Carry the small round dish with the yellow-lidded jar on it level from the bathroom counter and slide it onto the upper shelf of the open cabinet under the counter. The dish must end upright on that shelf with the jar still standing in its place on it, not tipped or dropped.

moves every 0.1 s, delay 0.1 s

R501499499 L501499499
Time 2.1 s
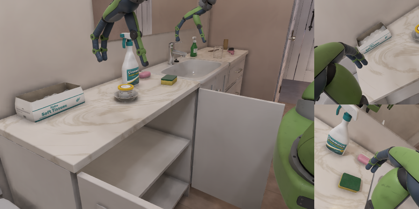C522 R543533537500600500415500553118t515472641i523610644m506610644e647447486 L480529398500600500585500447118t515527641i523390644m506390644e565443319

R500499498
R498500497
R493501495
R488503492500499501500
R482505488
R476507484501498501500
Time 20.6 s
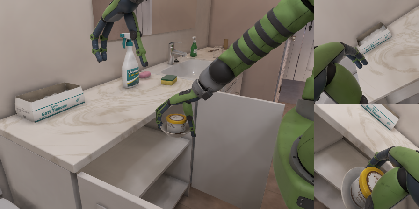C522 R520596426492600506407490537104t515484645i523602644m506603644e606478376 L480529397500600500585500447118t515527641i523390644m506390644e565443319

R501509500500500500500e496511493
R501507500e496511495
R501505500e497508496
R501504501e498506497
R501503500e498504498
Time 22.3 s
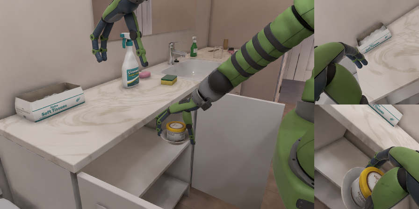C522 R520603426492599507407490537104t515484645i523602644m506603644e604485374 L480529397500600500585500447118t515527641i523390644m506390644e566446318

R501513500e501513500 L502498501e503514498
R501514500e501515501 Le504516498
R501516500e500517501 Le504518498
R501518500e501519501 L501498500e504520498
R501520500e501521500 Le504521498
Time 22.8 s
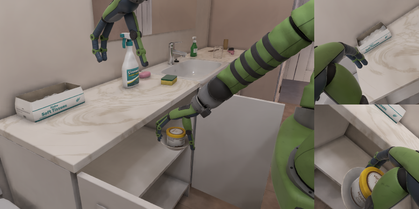C522 R520609426492599506407490537104t515484645i523602644m506603644e604491374 L480529398500600500585500447118t515527641i523390644m506390644e567452318

R501522500e500523500 Le504523498
R501523500e500524500 Le504525498
R501524500e501525501 Le503526498
R501526500e501527501 Le503528498
R501527500e501528501 Le503529499
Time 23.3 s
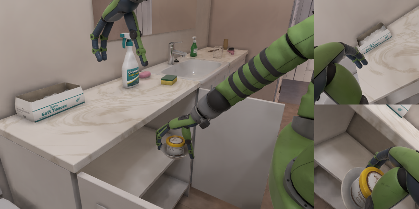C522 R520618426492599506407490537104t515484645i523602644m506603644e604499374 L480529398500600500585500447118t515527641i523390644m506390644e568459317

R501528501e500529501 Le502530499
R501529501e500530500 Le502530500
R501529501e500530500 Le501530500
R501530500e500531499 Le500530500
R501531500e500532499 Le500530501
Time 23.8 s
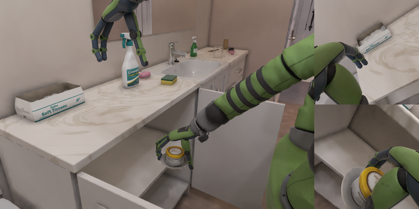C522 R520631426492599506407490537104t515484645i523602644m506603644e604513374 L480529398500600500585500447118t515527641i523390644m506390644e569473317

R501531500e500532499 Le499530501
R501532500e499533499 Le499530502
R501532500e499532499 Le498530502
R501531500e500531499 Le497530503
R501530500e500531499 Le497530503
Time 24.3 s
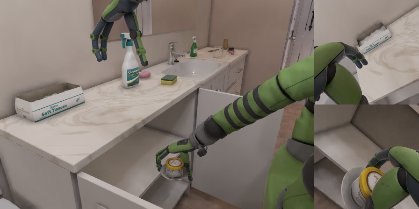C522 R520642426492599506407490537104t515484645i523602644m506603644e604523373 L480529398500600500585500447118t515527641i523390644m506390644e569482317

R501529500e501530499 Le496530504
R501529500e501530500 Le496530504
R501528501e501530500 Le496530505
R501528501e501529500 Le495530506
R501527501m499492500e501528501 Le495530506
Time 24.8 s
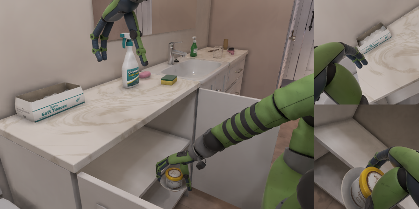C522 R520655426492599507407490537104t515484645i523602644m506603644e604538373 L480529398500600500585500447118t515527641i523390644m506390644e567496319

R501527500e501527501 Le494530507
R501526500e501526502 Le493530507
R501525500e502525502 Le493530508
R501523500e502524503 Le492530509
R501521500e502522503 Le492528509
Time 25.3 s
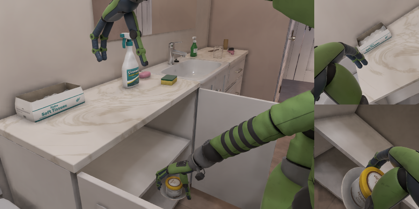C522 R520666426492599506407490537104t515484645i523602644m506603644e604548373 L480529398500600500585500447118t515527641i523390644m506390644e565507322

R501519500e502520502 Le493525508
R501518500e501519501 L501500500e494521507
R501516500e500517500 Le495518507
R501514500e500515500 Le495516506
R501512500e500513500 Le495514506
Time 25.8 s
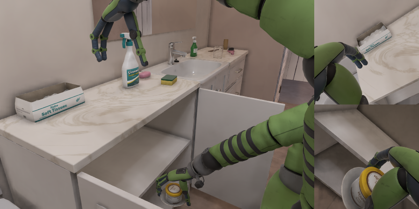C522 R520673426492599507407490537104t515484645i523602644m506603644e604554374 L480529397500600500585500447118t515527641i523390644m506390644e563514324

R501511500e500512500 Le496513505
R500509500e500511500
R500506500e500508500
R500504500e500506500 L502500500
Re500503500
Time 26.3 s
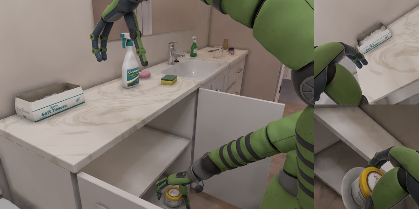C522 R520677426492599506407490537104t515484645i523602644m506603644e604559374 L480529398500600500585500447118t515527641i523390644m506390644e561519326

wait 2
R501499501
R500499502
R499499504
R498499506
R497498509
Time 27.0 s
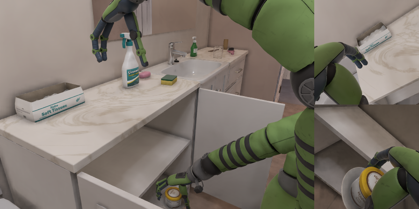C522 R520677427492599506407490537104t515484645i523602644m506603644e604560374 L480529397500600500585500447118t515527641i523390644m506390644e561520327

R496498511
R494498514
R493498516501500500500
R492498518
R491498519
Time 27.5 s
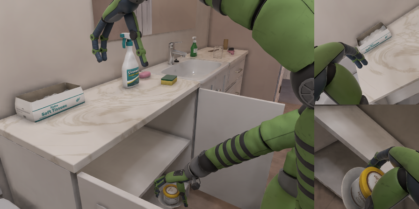C522 R517677431492599507407490536104t515484645i523602644m506603644e600560377 L480529397500600500585500447118t515527641i523390644m506390644e561520326

R490499521
R489499522
R489498524
R489498525501500500500
R489498526
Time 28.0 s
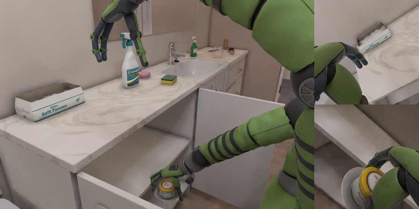C522 R513677440493599507407490536104t515484645i523602644m506603644e593560383 L480529397500600500585500447118t515527641i523390644m506390644e561520326

R488498526
R488498527e482503518
R488498527
R488498526501500500500
R488498526
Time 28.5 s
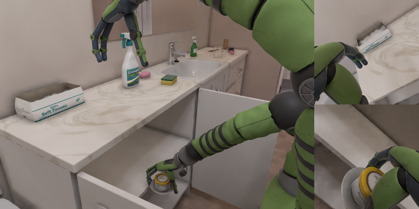C522 R509677449493599508407490536104t515484645i523602644m506603644e588560389 L480529397500600500585500447118t515527641i523390644m506390644e561520326

R489498525
R488498524
R489499523
R490499522e487504517
R491499521501500500500
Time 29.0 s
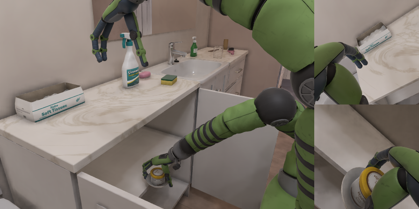C522 R503677459493599509407490536104t515484645i523602644m506603644e581561398 L480529397500600500585500447118t515527641i523390644m506390644e561520326

R492499520
R492498517
R494498515
R495497511
R496498510
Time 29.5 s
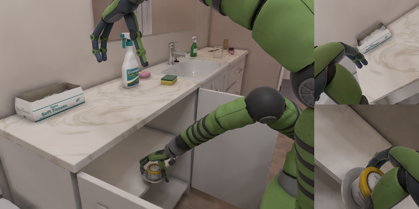C522 R500678466493599510407490536104t515484645i523602644m506603644e578561402 L480529397500600500585500447118t515527641i523390644m506390644e561520326

R498498507
R499498505
hold
hold
hold
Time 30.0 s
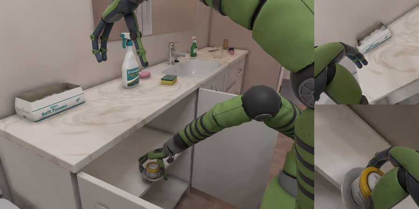C522 R499677468493599510407490536104t515484645i523602644m506603644e577561405 L480529397500600500585500447118t515527641i523390644m506390644e561520326

hold
Re499508491
Re498516482
Re498525474
R500498500e498530470
Re499534468
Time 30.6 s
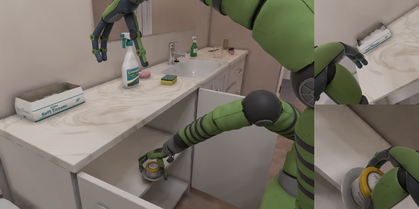C522 R499677468493599510407490536104t515484645i523602644m506603644e576567398 L480529397500600500585500447118t515527641i523390644m506390644e561520326

Re499538468
Re500541468
Re500546469
Re500547472
Re501536479
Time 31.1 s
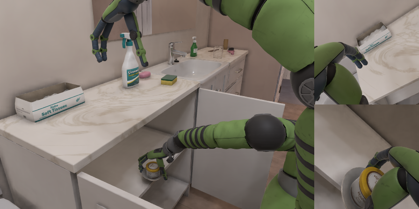C522 R499677469493599510407490536104t515484645i523602644m506603644e576583386 L480529397500600500585500447118t515527641i523390644m506390644e561520326

hold
hold
hold
hold
hold
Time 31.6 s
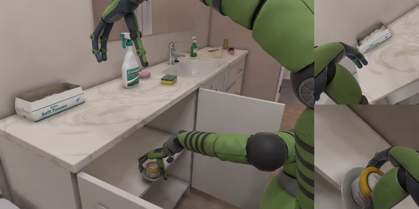C522 R499677468493599510407490536104t515484645i523602644m506603644e576588384 L480529397500600500585500447118t515527641i523390644m506390644e561520326

R499498501
R497498502
R495498504
R493499505
R491499507e493503508
R489499508e492504509
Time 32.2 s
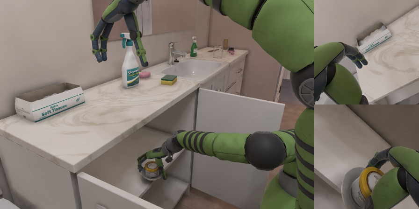C522 R497677469493599510407490536104t515484645i523602644m506603644e575588386 L480529397500600500585500447118t515527641i523390644m506390644e561520326

R488498509
R486498510
R485499511
R483499511
R482499511e489504516
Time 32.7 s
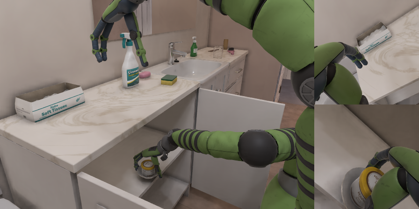C522 R492678473494599510407490536104t515484645i523602644m506603644e571589391 L480529397500600500585500447118t515527641i523390644m506390644e561520326

R481499512e489506516
R481499512
R481500513
R481500513
R481501513
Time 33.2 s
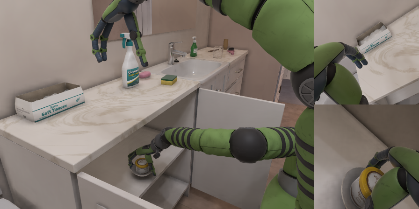C522 R485678477494599510407491536104t515484645i523602644m506603644e568590396 L480529397500600500585500447118t515527641i523390644m506390644e561520326

R482501512e490507517
R483501511
R485500510
R486500509
R488500508
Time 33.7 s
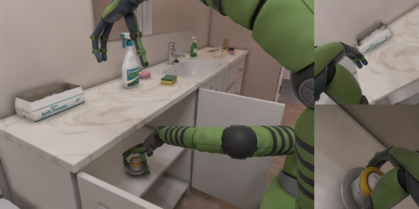C522 R477679482494599510407491536104t515484645i523602644m506603644e563592403 L480529397500600500585500447118t515527641i523390644m506390644e561520326

R490500507
R492500505
R494499504
R496499503t499516503m500492500
hold
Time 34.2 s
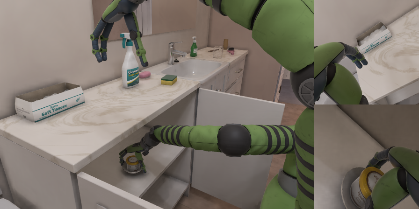C522 R474680484494599510407490536104t515484645i523602644m506603644e562593407 L480529397500600500585500447118t515527641i523390644m506390644e561520326

hold
hold
Rt501516504
hold
hold
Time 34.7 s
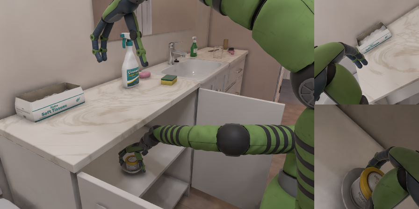C522 R473680485493599510407490536104t513483645i523601644m506602645e562593407 L480529397500600500585500447118t515527641i523390644m506390644e561520326

hold
R501499500
hold
R501500500
Rt502517504m500493500
R501500500
hold
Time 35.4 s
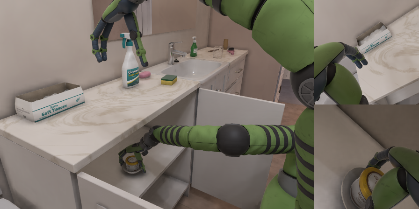C522 R473680485493599510407490536104t514483645i523601644m506602645e562594407 L480529397500600500585500447118t515527641i523390644m506390644e561520326

hold
R501499501
R500500500
hold
R500500500
hold
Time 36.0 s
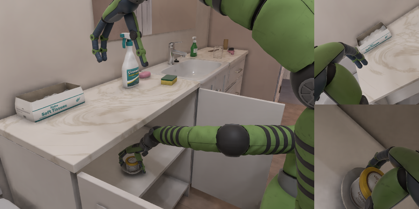C522 R473681485493599510407490536103t515484645i523601644m506602645e561594407 L480529397500600500585500447118t515527641i523390644m506390644e561520326

R501500501
hold
R501500500
hold
R501500500
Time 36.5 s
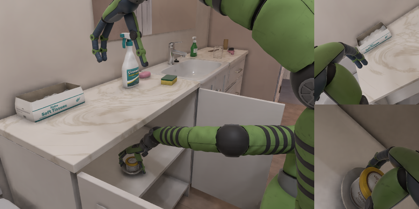C522 R473682485493599510407490536103t515484645i523601644m506602645e561594407 L480529397500600500585500447118t515527641i523390644m506390644e561520326

hold
R501500500
Re499505499
R501500500
hold
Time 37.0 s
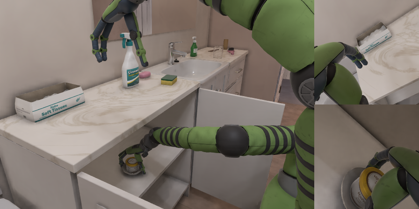C522 R473682485493599510407490536103t515484645i523601644m506602645e561595407 L480529397500600500585500447118t515527641i523390644m506390644e561520326

R501500500
R501500500
R501501500
hold
R501498500
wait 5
R501499501t500510503i500492501m500496500
Rt500502500i500499500m500499500
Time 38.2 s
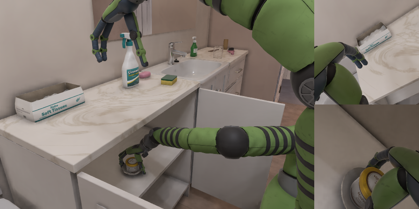C522 R473682485494599510407490536103t515483645i523601644m506602645e561595407 L480529397500600500585500447118t515527641i523390644m506390644e561520326

Rt500499498i500501500m500501500
Rt500499498i500501500m500501500
Ri500502500m500502500
Rt500498499i500503500m500503500
Rt501491499i500507500m500506500
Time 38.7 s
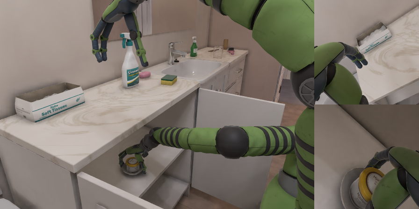C522 R473682485493599510407490536108t514481642i523603644m506604645e561595407 L480529397500600500585500447118t515527641i523390644m506390644e561520326

Rt501490498
Rt501493498m500503499
Rm500501499
hold
hold
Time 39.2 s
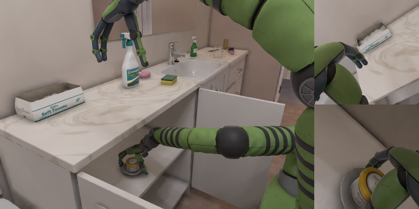C522 R473682485493599510407490536118t515472641i523610644m506610644e561595407 L480529397500600500585500447118t515527641i523390644m506390644e561520326

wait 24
R502499501
R502499503
R503499505
R504498507
R505498509
R506497512
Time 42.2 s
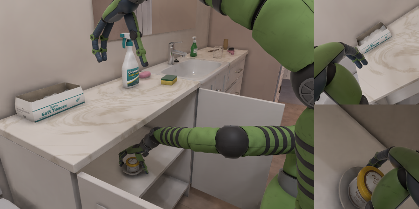C522 R474682486493599510407490536118t515472640i523610644m506610644e561595408 L480529397500600500585500447118t515527641i523390644m506390644e561520326

R507497514
R508496516
R509496518e497500509
R509496520
R510497522
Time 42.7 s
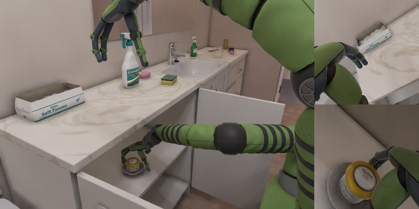C522 R476681492493599510407490536118t515472640i523610644m506610644e560594411 L480529397500600500585500447118t515527641i523390644m506390644e561520326

R511496524
R512496525e496499514
R513496526e496499514
R514496527e496499515
R517496527e496498516
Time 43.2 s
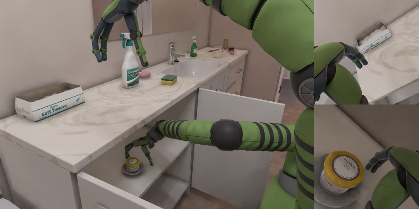C522 R481680501493599510407490536118t515472640i523610644m506610644e558594416 L480529397500600500585500447118t515527641i523390644m506390644e561520326

R520495526e497497514
R525494521e499495508
R529493514e501493502
R533493504e504491492
R534493495e506491485
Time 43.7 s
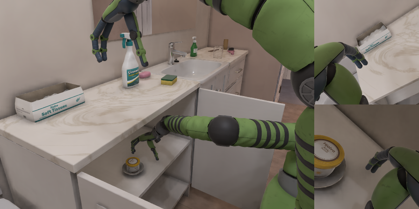C522 R489679509493599510407490536118t515472640i523610644m506610644e558591419 L480529397500600500585500447118t515527641i523390644m506390644e561520326

R534494489e508491480
R534495485e509492477
R534495483e510492476
R534495482e510492477
R534495482e511492476
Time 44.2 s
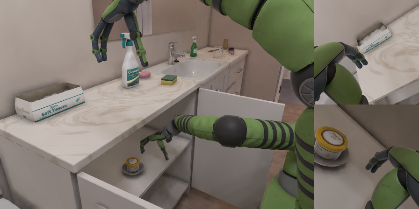C522 R502677505493599510407490536118t515472640i523610644m506610644e562588410 L480529397500600500585500447118t515527641i523390644m506390644e561520326

R533495482e511493478
R533495482e511493478
R533496483e511494479
R533496484e511494480
R532496484e511494481
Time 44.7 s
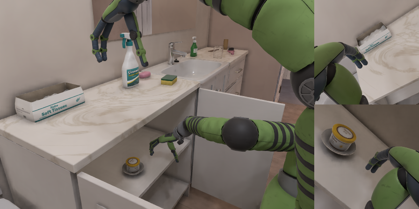C522 R514675498493599510407490536118t515472640i523610644m506610644e566586401 L480529397500600500585500447118t515527641i523390644m506390644e561520326

R531495485e511494482
R530495484e511495483
R528496485e511495483
R527496486e511494483
R526496487e510495485
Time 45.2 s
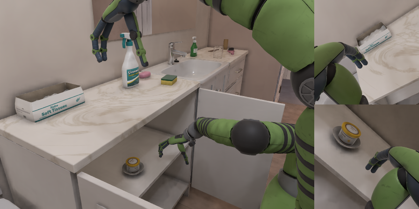C522 R526674492493599510407490536118t515472640i523610644m506610644e571584394 L480529397500600500585500447118t515527641i523390644m506390644e561520326

R524496488e510495485
R522497488e509497487
R520498489e509496487
R519498490e508497490
R517498491e507497491
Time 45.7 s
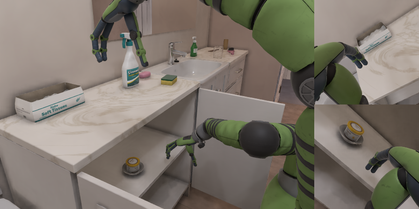C522 R534673487493599510407490536118t515472640i523610644m506610644e574582389 L480529397500600500585500447118t515527641i523390644m506390644e561520326

R515498493e506498492
R513498494e505498493
R511498495e504499495
R509498496
R507498497
